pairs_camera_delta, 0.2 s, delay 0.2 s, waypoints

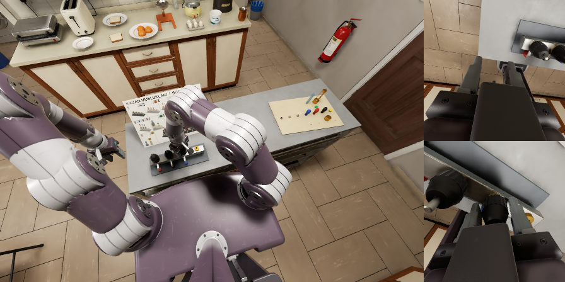R -162 55 863, 0 47 88, 53 -75 40, 51. L -431 71 711, 0 46 89, 96 -24 13, 44. Base. Camera 1714, 0 -46 -89

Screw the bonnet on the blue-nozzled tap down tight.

R: position x=+0 y=+0 z=+0 rotation rx=+0.3 ry=-12.6 rz=-23.6 | L: position x=+0 y=+0 z=+0 rotation rx=+0.2 ry=+0.1 rz=+0.3 | base forward=+0 left=+1 turn_left=+0.0
